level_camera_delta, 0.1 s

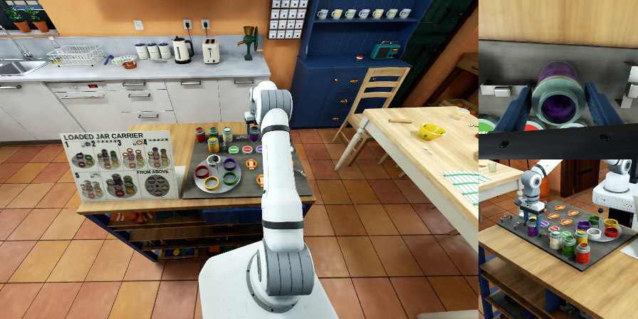R 87 617 792, 0 100 0, 98 0 17, 62. Camera 686, 0 73 68, 100 0 0

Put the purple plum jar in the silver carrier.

R500500500500500500485
